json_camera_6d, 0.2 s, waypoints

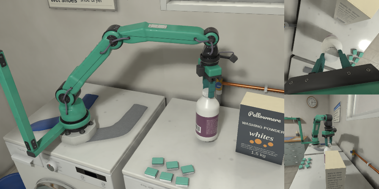R 254 -13 1103, 8 85 52, 20 50 -84, 43. Camera 823, -9 -85 -52
{"arm": {"position": [0.254, -0.013, 1.103], "rotation": [0.977, -0.173, 0.123, 0.195, 0.501, -0.843], "gripper": 0.043}}

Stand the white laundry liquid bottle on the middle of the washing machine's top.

{"arm": {"position": [0.281, 0.004, 1.083], "rotation": [0.982, -0.164, 0.091, 0.162, 0.502, -0.850], "gripper": 0.033}}
